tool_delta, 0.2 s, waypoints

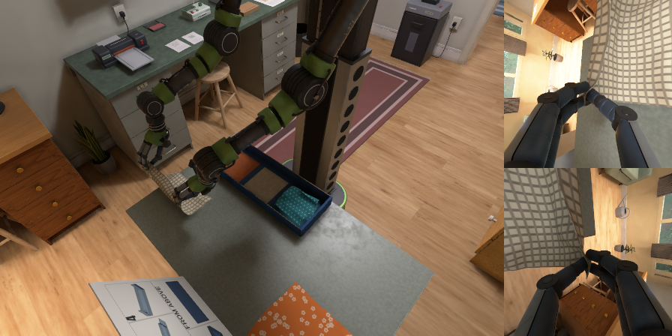R -450 838 736, -42 69 -59, -51 -72 -48, 0, tips 0 -5 146, 12 5 147, -12 6 148. L -302 839 578, -77 63 -11, 51 71 48, 0, tips 0 5 147, 12 -6 147, -12 -5 148. Base. Camera 950, -5 77 64, 100 7 0

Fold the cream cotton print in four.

R500485493501501500501t500510495i500492496m500491497 L505517492500500499501t500489495i500508497m500510496 B500500500
